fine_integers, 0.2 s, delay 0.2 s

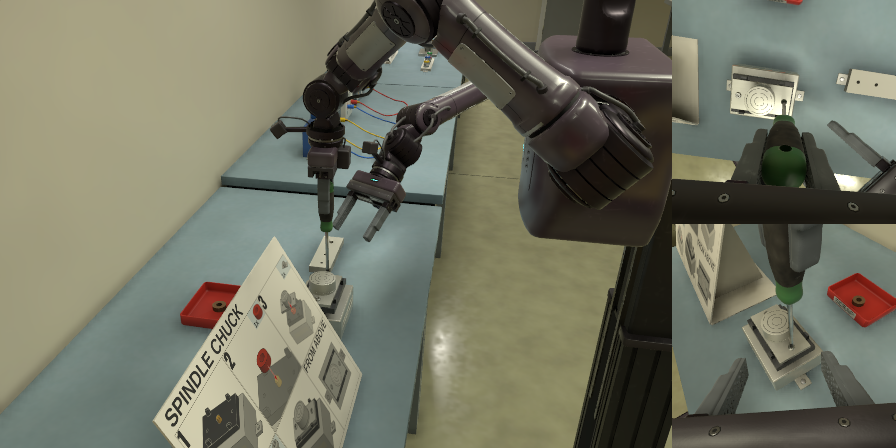R 443 -99 162, 37 70 -61, 88 -47 0, 70. L 486 -42 242, 1 0 -100, 6 -100 0, 31. Base. Camera 240 1005 741, 19 -87 -45, -98 -21 0
44290,-9881,16236,-21212,-12773,-10352,7010,48619,-4236,24184,-31372,-892,-90,3133,0,0,0

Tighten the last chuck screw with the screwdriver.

44344,-9869,16189,-21215,-12770,-10344,7010,48546,-4451,23908,-28461,13387,-94,0,0,1,-1
